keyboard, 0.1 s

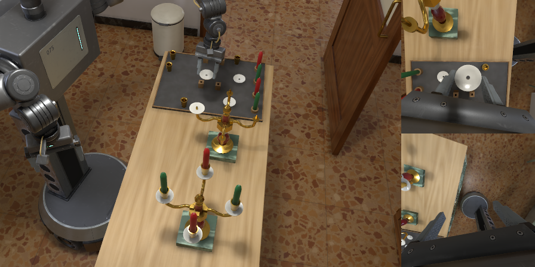R -363 960 630, 0 100 0, -94 0 -34, 110. L 68 1164 1213, -10 96 -27, -94 0 34, 57. Base. Camera 2200, 3 79 61, 100 -4 0

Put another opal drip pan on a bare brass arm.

L> d12 r14 s16 q4 x13
